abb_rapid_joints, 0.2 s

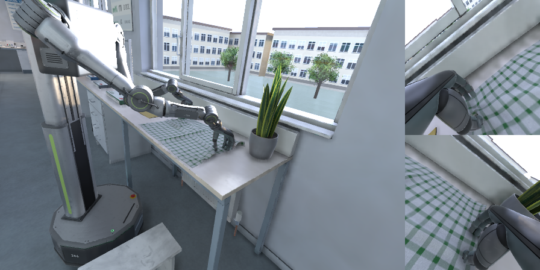R joints 50 -4 36 22 -50 -32, 803 -8 869, 1 1 -100, 77 64 1, 44, tips 18 25 148, 25 86 149, 5 87 149, -15 88 145, -33 90 130. L joints 4 13 115 -14 -91 44, 537 399 910, 1 1 -100, -72 -69 -1, 47, tips 18 -23 148, 25 -87 149, 5 -88 149, -15 -89 145, -33 -90 130. Torso joints 898. Camera 738 -1000 1380, -4 91 -41, 99 8 9
T_ROB_R: MoveAbsJ [50.1,-4.2,36.2,22.1,-49.6,-32.1], vmax, fine, tool0;
T_ROB_R: g_MoveTo 44.3;
T_ROB_R: Set_thumb [17.7,24.6,147.7];
T_ROB_R: Set_index [25.2,86.5,149.2];
T_ROB_R: Set_middle [4.5,87.0,149.0];
T_ROB_R: Set_ring [-15.1,87.7,145.1];
T_ROB_R: Set_little [-33.0,89.7,129.9];
T_ROB_L: MoveAbsJ [4.1,12.8,114.6,-14.0,-91.4,43.6], vmax, fine, tool0;
T_ROB_L: g_MoveTo 46.6;
T_ROB_L: Set_thumb [18.0,-23.4,148.4];
T_ROB_L: Set_index [25.3,-87.5,149.3];
T_ROB_L: Set_middle [4.7,-88.1,148.8];
T_ROB_L: Set_ring [-14.9,-88.6,145.1];
T_ROB_L: Set_little [-32.9,-90.5,129.7];
Set_torso [897.9];

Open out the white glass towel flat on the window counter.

T_ROB_R: g_MoveTo 44.1;
T_ROB_R: Set_thumb [17.9,24.7,147.7];
T_ROB_R: Set_index [25.1,86.6,149.3];
T_ROB_R: Set_middle [4.6,87.2,149.0];
T_ROB_R: Set_little [-32.9,89.5,129.9];
T_ROB_L: MoveAbsJ [3.7,12.0,113.0,-15.1,-89.9,44.5], vmax, fine, tool0;
T_ROB_L: g_MoveTo 46.7;
T_ROB_L: Set_thumb [18.2,-23.4,148.4];
T_ROB_L: Set_index [25.3,-87.4,149.3];
T_ROB_L: Set_middle [4.8,-88.2,148.8];
T_ROB_L: Set_ring [-14.9,-88.7,145.1];
T_ROB_L: Set_little [-32.9,-90.6,129.7];
